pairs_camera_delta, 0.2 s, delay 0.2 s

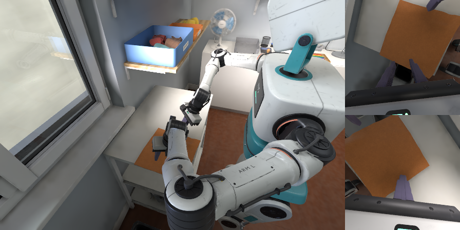R 39 93 956, -38 71 60, -41 -71 57, 0. L -46 196 785, -23 57 79, 97 3 26, 47. Base. Camera 1545, -2 -75 -66

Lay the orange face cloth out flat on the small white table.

R: position x=-36 y=+11 z=+27 rotation rx=-7.2 ry=+9.7 rz=+7.9 | L: position x=-65 y=-18 z=+34 rotation rx=+9.2 ry=-4.5 rz=-11.7 grip=+1 | base forward=+0 left=+0 turn_left=+0.0
